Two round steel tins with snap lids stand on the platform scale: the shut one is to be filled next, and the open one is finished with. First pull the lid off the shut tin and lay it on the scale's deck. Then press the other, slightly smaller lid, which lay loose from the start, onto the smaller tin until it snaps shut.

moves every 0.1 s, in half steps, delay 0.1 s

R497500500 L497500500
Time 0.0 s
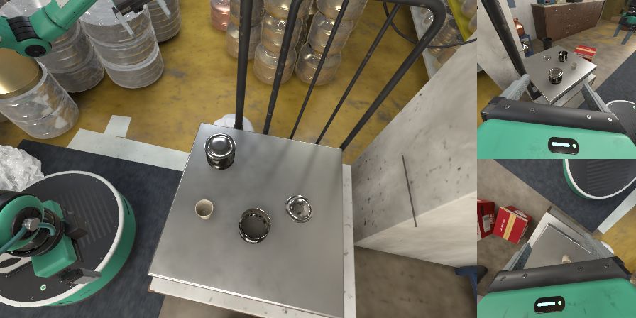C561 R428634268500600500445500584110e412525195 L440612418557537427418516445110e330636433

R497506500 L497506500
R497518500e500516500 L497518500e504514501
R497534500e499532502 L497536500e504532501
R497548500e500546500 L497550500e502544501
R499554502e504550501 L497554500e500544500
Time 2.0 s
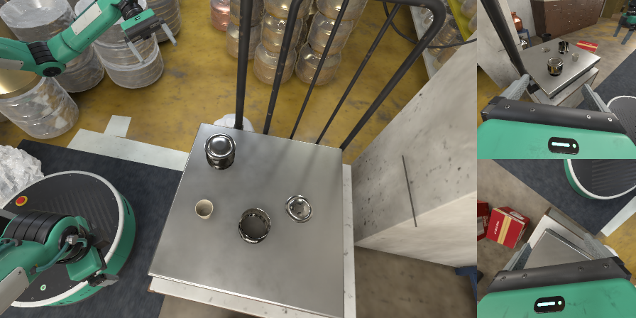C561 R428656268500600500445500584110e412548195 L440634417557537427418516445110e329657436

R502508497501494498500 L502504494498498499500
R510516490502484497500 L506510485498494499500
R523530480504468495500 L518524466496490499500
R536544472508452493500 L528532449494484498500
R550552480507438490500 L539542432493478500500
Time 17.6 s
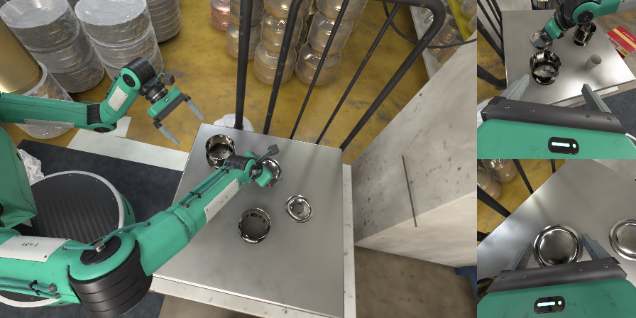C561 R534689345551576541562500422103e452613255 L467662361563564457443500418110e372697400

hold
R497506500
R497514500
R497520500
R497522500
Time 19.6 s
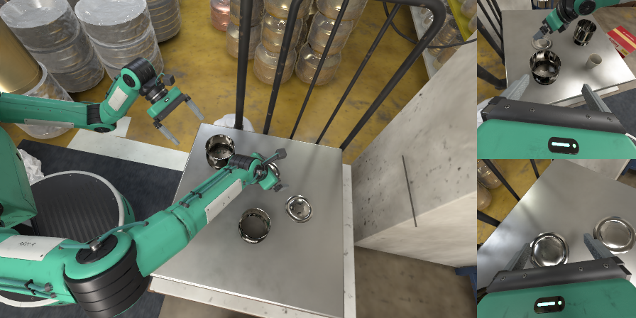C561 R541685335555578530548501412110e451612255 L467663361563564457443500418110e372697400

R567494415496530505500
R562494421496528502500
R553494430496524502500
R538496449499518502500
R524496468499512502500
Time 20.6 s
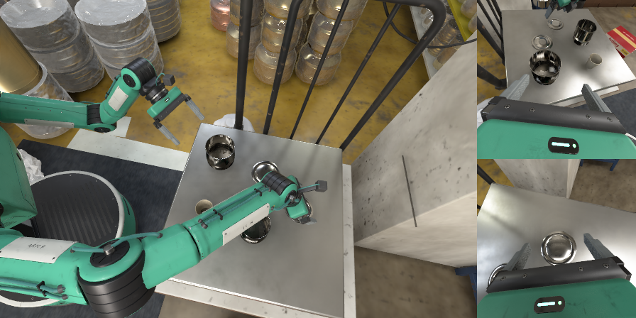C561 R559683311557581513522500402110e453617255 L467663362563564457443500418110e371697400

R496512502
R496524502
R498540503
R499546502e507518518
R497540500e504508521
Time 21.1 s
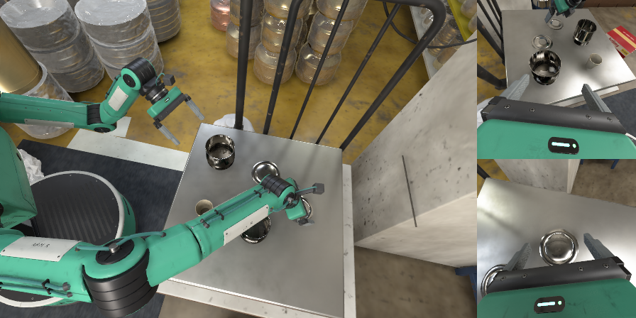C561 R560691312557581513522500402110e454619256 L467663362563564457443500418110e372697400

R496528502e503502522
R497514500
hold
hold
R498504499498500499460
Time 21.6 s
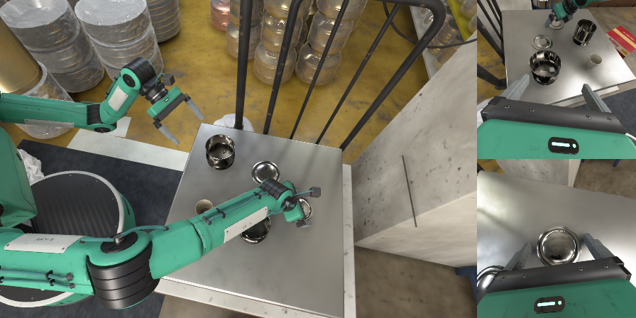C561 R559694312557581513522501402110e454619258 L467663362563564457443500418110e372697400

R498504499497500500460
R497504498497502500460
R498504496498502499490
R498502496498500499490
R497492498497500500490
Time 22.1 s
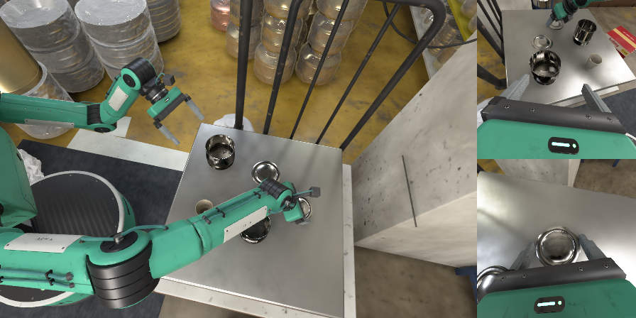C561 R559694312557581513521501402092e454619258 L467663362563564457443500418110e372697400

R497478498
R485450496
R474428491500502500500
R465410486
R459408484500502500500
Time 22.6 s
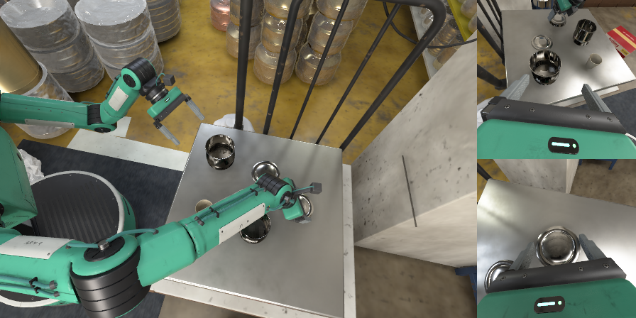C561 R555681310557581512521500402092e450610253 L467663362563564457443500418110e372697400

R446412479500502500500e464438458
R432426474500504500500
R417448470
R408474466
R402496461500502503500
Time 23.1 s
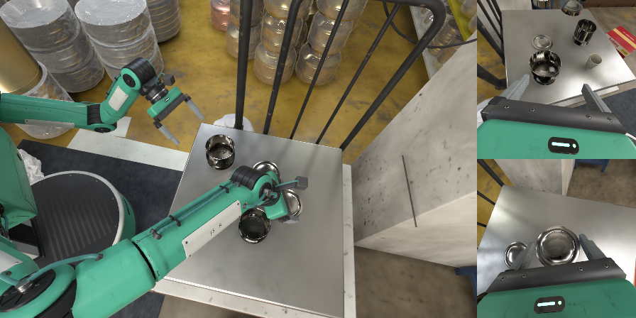C561 R537664303558581511519500402092e438595238 L467663362563564457443500418110e372697400

R400508463
R407518467500502503500
R419524471e468488456
R441524478500502500500
R462516487500502500500
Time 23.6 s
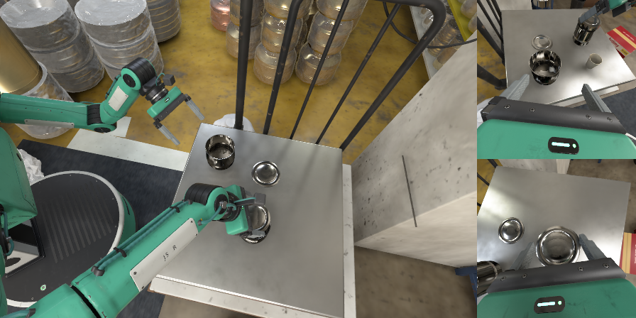C561 R516668295558581510517500401092e428591223 L467663362563564457443500418110e372697400

R482508494
hold
R497500500
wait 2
R507502500
R518502499
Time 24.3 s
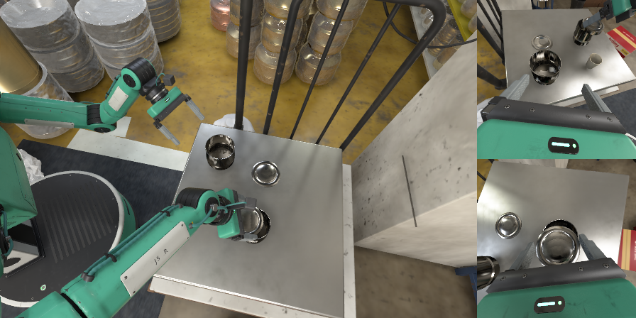C561 R514669294558581510517500401092e428591222 L467663362563564457443500418110e372697400

R527506498
R530508497
R520512497
R506518499
R497522500
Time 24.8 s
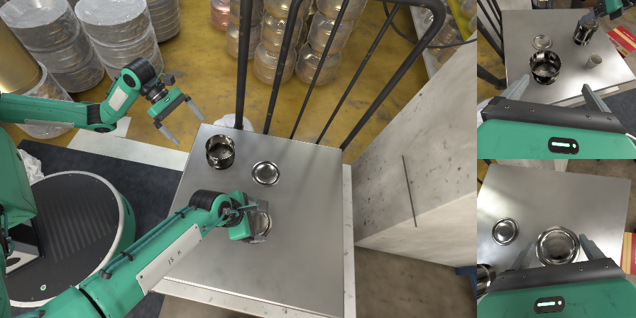C561 R520672294557581510517500401092e431594224 L467663362563564457443500418110e372697400

R497524500
R497522500
R497522500
R497524500
R497520500
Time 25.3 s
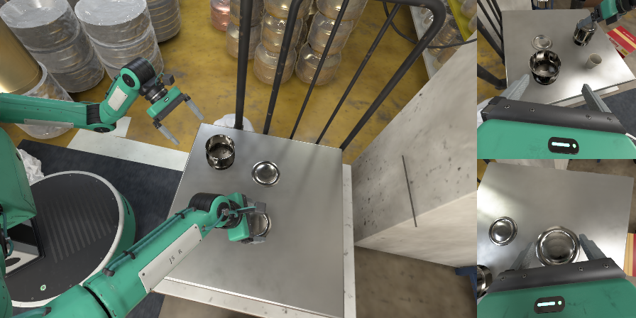C561 R520675294559580510517500401092e432594225 L467663362563564457443501418110e372697400

R498510499
R498500499
R497492500 L498500499
R497484500
R497482500
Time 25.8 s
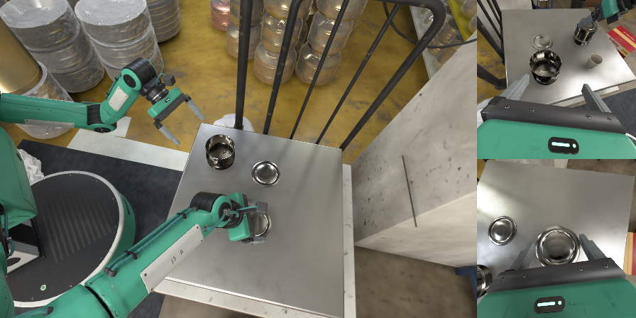C561 R520674294557581510517500401092e431594225 L467663362563564457443500417110e372697400

hold
hold
hold
R497504500
R497508500
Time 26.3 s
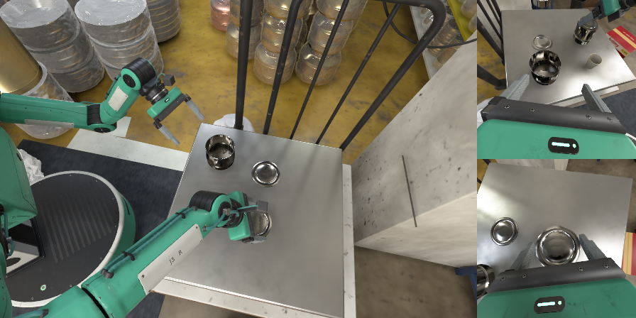C561 R520673294557581510516500401092e431594224 L467663361563564457443500418110e372697400

R497512500
R497510500500500500518
R497506500
hold
hold
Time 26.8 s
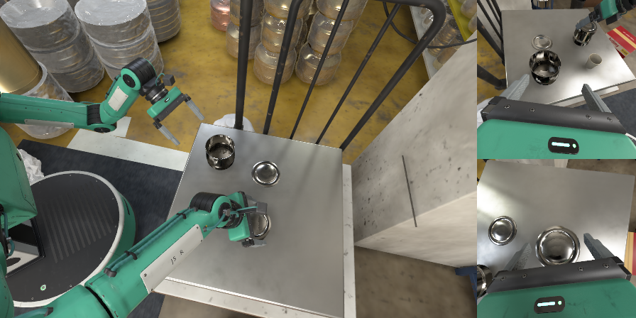C561 R520675294557581510516500401110e432594225 L467663361563564457443500418110e372697400

R497498500
R494488498
R488474499
R474454495
R459436494
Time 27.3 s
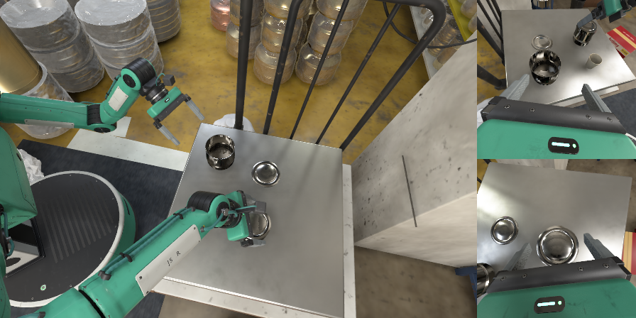C561 R517670293557581510516500401110e429593222 L467663361563564457443500418110e372697400

R444422491
R437420490
R436424489
R443434490
R458452493
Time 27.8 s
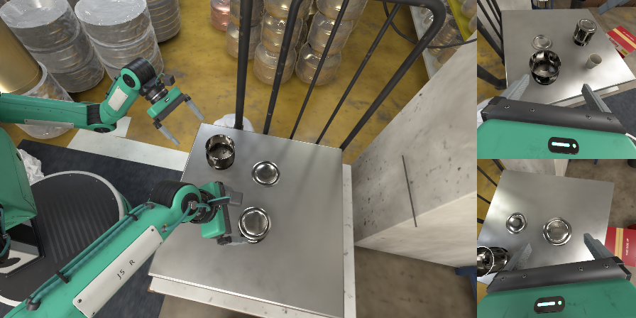C561 R502650291558581511517501401110e417588212 L467663361563564457443500418110e372697400

R472470497
R486486499 L499502502
R493496500498502499500
hold
R497500500500500500500
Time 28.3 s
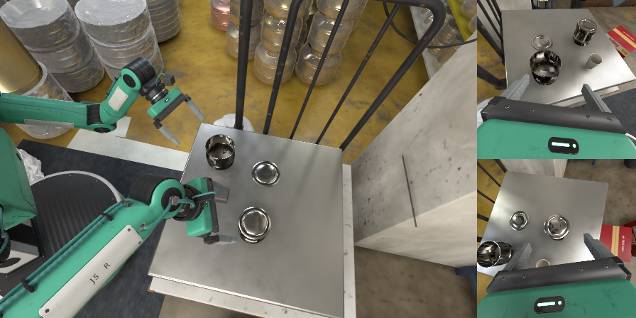C561 R499646290558581509516500401110e414586211 L467663362563564457443500418110e372697400

R500500500
hold
hold
hold
hold
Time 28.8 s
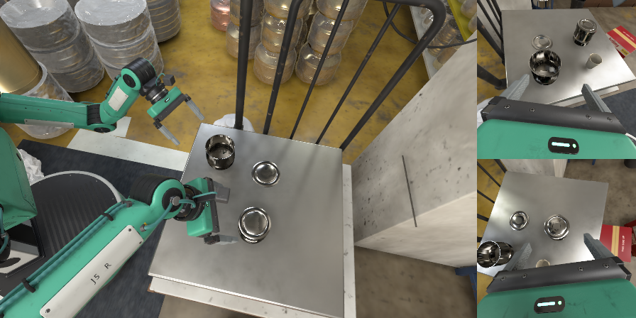C561 R499646290557581510517500401110e414587211 L467663362563564457443500418110e372697400

hold
hold
hold
hold
hold
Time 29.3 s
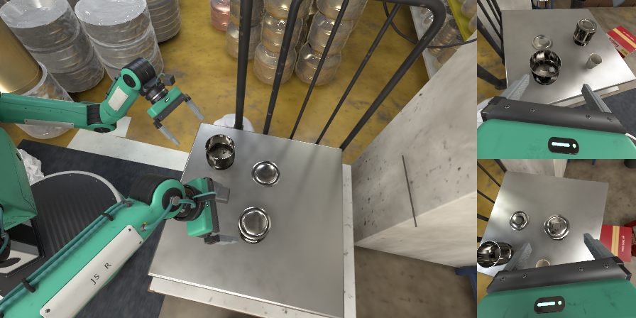C561 R499646290557581510517500401110e414587211 L467663362563564457443500418110e372697400

done
